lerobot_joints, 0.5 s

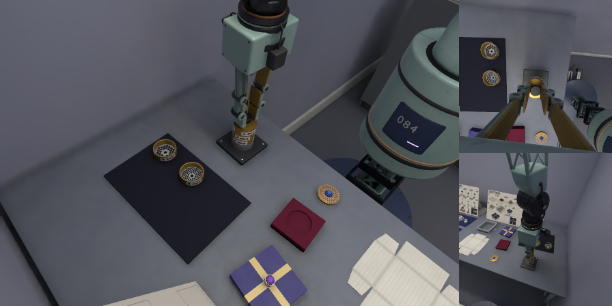R joints 31 35 133 -2 13 63, 501 -287 900, -1 0 -100, -100 5 1, 28. Torso joints 152. Camera 920 43 1422, -46 -41 -79, -73 68 7
{"j1.pos": 31.1, "j2.pos": 34.8, "j3.pos": 132.8, "j4.pos": -1.9, "j5.pos": 12.8, "j6.pos": 63.5, "grip.pos": 16, "t1.pos": 151.8}

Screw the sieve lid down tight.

{"j1.pos": 31.0, "j2.pos": 34.8, "j3.pos": 132.9, "j4.pos": -2.7, "j5.pos": 12.6, "j6.pos": 105.1, "grip.pos": 0, "t1.pos": 151.8}
